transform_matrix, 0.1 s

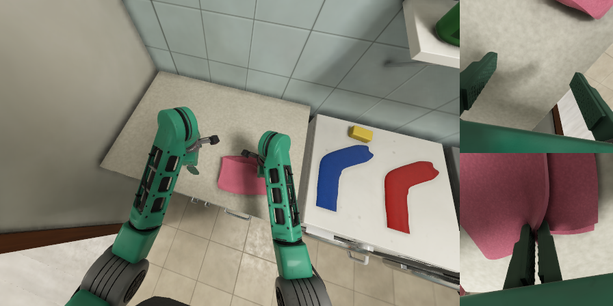R 455 -64 873, -7 -1 -100, 99 15 -7, 7. L 412 190 974, 0 0 -100, -97 -24 0, 100. Base. Camera 254 15 1546, 35 10 -93, 27 -96 0
right matrix: -0.153 0.986 -0.073 0.455 0.988 0.153 -0.008 -0.064 0.004 -0.073 -0.997 0.873; gripper: 0.007
left matrix: 0.242 -0.970 0.001 0.412 -0.970 -0.242 0.001 0.190 0.000 -0.001 -1.000 0.974; gripper: 0.100
base: 0.000 0.000 0.000

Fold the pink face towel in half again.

right matrix: -0.153 0.986 -0.071 0.462 0.988 0.152 -0.008 -0.061 0.003 -0.072 -0.997 0.884
